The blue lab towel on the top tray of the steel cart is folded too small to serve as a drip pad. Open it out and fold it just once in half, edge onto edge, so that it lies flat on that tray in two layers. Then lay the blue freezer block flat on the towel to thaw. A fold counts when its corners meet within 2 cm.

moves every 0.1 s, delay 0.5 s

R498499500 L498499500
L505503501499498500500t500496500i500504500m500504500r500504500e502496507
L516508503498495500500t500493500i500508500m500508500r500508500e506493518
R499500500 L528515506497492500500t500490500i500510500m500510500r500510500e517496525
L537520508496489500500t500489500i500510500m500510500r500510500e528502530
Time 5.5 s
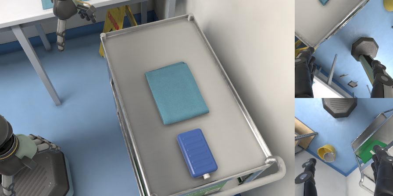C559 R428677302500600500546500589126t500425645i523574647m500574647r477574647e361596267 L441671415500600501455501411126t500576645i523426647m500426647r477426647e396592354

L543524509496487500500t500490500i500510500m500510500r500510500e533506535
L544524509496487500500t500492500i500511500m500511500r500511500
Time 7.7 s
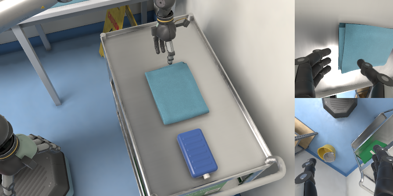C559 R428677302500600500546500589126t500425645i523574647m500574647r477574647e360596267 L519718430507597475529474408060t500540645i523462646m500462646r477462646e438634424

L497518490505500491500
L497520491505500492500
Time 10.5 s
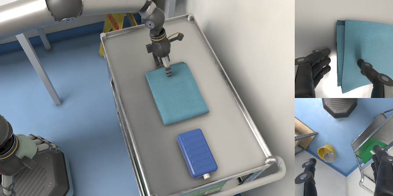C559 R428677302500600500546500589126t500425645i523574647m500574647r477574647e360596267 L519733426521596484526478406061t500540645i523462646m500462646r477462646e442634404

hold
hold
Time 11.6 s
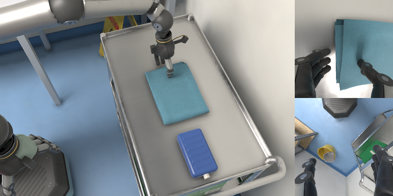C559 R428677302500600500546500589126t500425645i523574647m500574647r477574647e360596267 L520732424508599492529490405061t500540645i523462646m500462646r477462647e443638406

Lt500499499
hold
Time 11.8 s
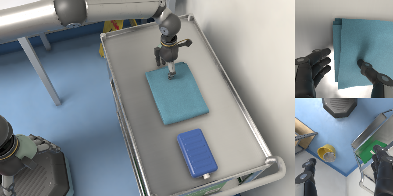C559 R428677302500600500546500589126t500425645i523574647m500574647r477574647e360596267 L521733423501600497530497405061t500540645i523462646m500462646r477462647e444643408

hold
L497499499
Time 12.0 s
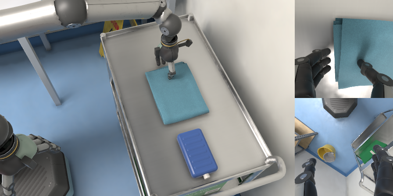C559 R428677302500600500546500589126t500425645i523574647m500574647r477574647e360596267 L521733423501600497530497405061t500540645i523462646m500462646r477462647e444643408

hold
hold
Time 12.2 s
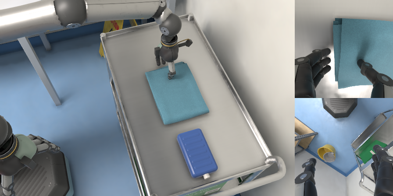C559 R428677302500600500546500589126t500425645i523574647m500574647r477574647e360596267 L521732423501600497529497404061t500540645i523462646m500462646r477462647e444643408

hold
Lt500497501i500503501m500503501r500504500
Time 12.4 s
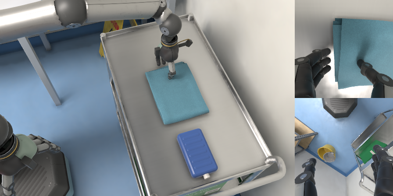C559 R428677302500600500546500589126t500425645i523574647m500574647r477574647e360596267 L521733423501600497529497404060t500540645i523462646m500462646r477462647e444643408

Lt500495501i500505501m500505501r500505500
Li500505500m500505500r500505499
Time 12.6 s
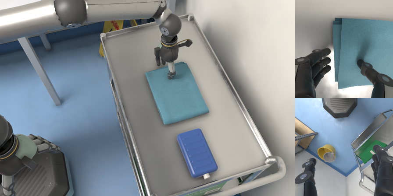C559 R428677302500600500546500589126t500425645i523574647m500574647r477574647e360596267 L521733423501600497529497404060t500540644i523462646m500462646r477462647e444643408

Lt500495500i500505500m500505500r500506500
Lt500495500i500505500m500505500r500505500
Lt500495500i500505500m500505500r500505500
Lt500495500i500505500m500505500r500505500
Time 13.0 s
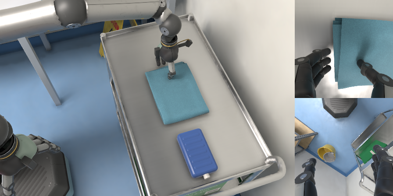C559 R428677302500600500546500589126t500425645i523574647m500574647r477574647e360596267 L521733423501600497529497404059t500539645i523463647m500463647r477463647e444643408

Lt500495500i500505500m500505500r500505500
Lt500494500i500505500m500505500r500505500
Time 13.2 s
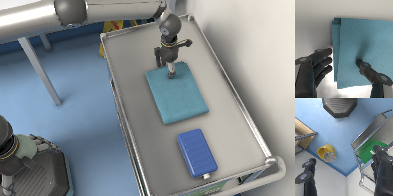C559 R428677302500600500546500589126t500425645i523574647m500574647r477574647e360596267 L521733423501600497529497404053t500536645i523466647m500466647r477466647e444643408

Lt500494500i500505500m500505500r500505500
Lt500494500i500505500m500506500r500505500
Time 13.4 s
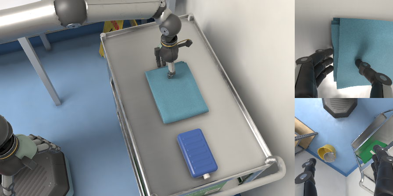C559 R428677302500600500546500589126t500425645i523574647m500574647r477574647e360596267 L521733423501600497529497404048t500535645i523469647m500469647r477470647e444643408

Lt500494500i500506500m500506500r500506500
Lt500494500i500506500m500506500r500506500
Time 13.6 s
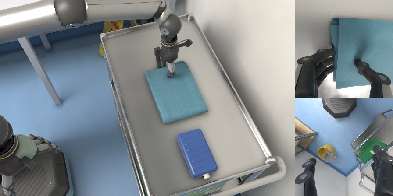C559 R428677302500600500546500589126t500425645i523574647m500574647r477574647e360596267 L521733423501600497529497404044t500533645i523471647m500471647r477472647e444643408

Lt500494500i500506500m500506500r500506500
Lt500493500i500506500m500506500r500506500
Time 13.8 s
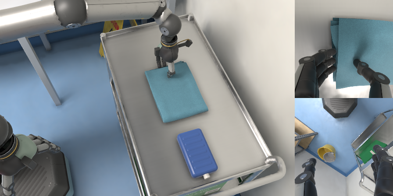C559 R428677302500600500546500589126t500425645i523574647m500574647r477574647e360596267 L521733423501600497529497404039t500530645i523474647m500474647r477475647e444643408

Lt500493499i500506499m500506499r500506499
Lt500493499i500506499m500506499r500506499
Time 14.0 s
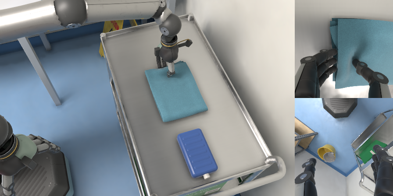C559 R428677302500600500546500589126t500425645i523574647m500574647r477574647e360596267 L521733423501600497529497404034t500528645i523477647m500477647r477477647e444643408

L498499499t500493499i500506500m500506500r500506500
Lt500493499m500505500r500505500
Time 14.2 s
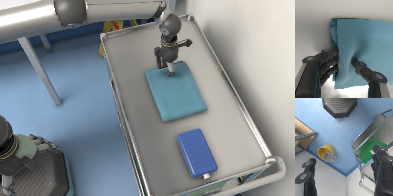C559 R428677302500600500546500589126t500425645i523574647m500574647r477574647e360596267 L521733423501600497529497404029t500526646i523480647m500479647r477480647e444643408

Li500504500m500505500
Lt500494500
